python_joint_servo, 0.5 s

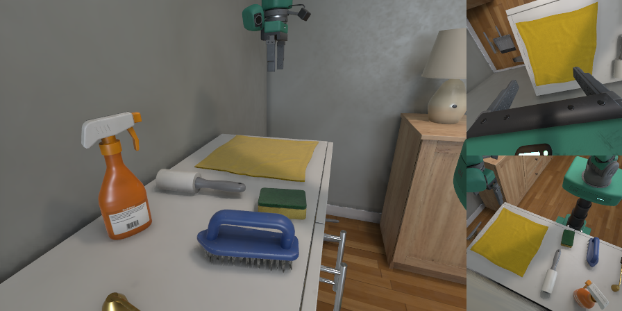R joints 37 15 0 12 0 29 -37, 542 -386 271, 0 0 -100, 0 100 0, 110. Torso joints 379. Camera 354 418 302, 37 -85 -37, -92 -38 -5
arm.servo_j([0.641, 0.266, 0.003, 0.201, -0.004, 0.513, -0.646])
arm.gripper.move(0.110)
torso.move(0.379)

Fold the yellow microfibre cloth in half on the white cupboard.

arm.servo_j([0.660, 0.261, 0.015, 0.233, -0.022, 0.476, -0.678])
arm.gripper.move(0.085)
